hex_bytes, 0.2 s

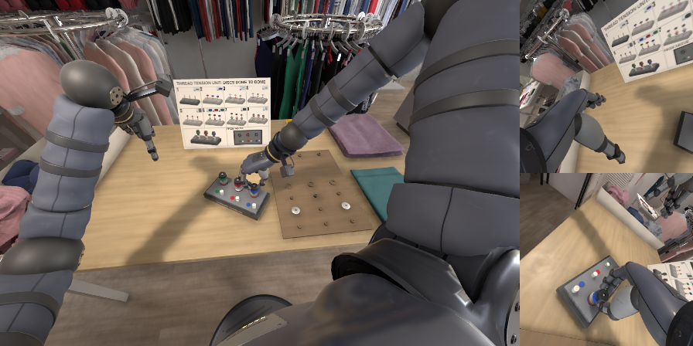R -19 455 359, -1 100 1, -100 -1 7, 19, tips 15 30 124, 24 64 125, 6 63 125, -10 43 56, -22 42 51. L -305 308 391, 0 100 0, 47 0 -88, 96, tips 15 12 123, 21 -106 124, 4 -106 125, -13 -107 122, -28 -104 102. Base. Camera 546, 0 74 67, 100 0 0

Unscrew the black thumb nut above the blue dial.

8097FE80980F8055AEF60800800800800800800800800800800800800800800800800800800800800800000800800800800800800800800800800800800800800800800800800
